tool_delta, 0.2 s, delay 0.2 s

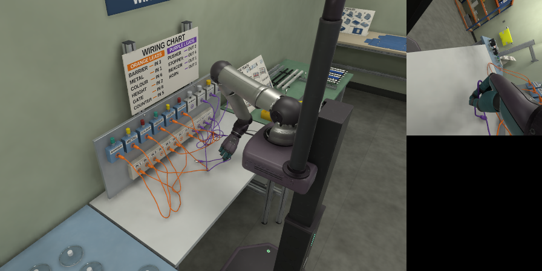R 110 1008 1208, -39 92 5, -31 -8 -95, 0, tips 14 43 125, 17 52 126, 6 43 68, -10 40 61, -21 40 55. Base. Camera 1055, 0 58 82, 100 0 0

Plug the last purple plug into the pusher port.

R548472482496497492501t503517494i503482492m500500496r500501497l500501497 B500500500
